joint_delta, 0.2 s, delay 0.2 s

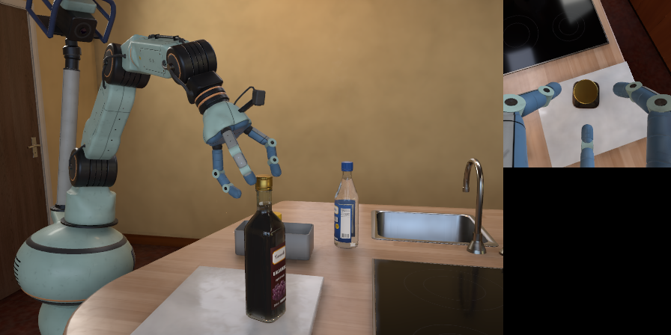R joints 84 34 65 22 51 92, 136 -703 1180, 24 -48 -85, -96 -1 -26, 77, tips 0 -47 147, 40 23 146, -40 23 147. Torso joints 280. Camera -232 -1350 1320, 48 86 -16, 87 -49 -2

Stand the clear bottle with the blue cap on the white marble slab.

R497435538501527494501t500499499i500500500m500500500
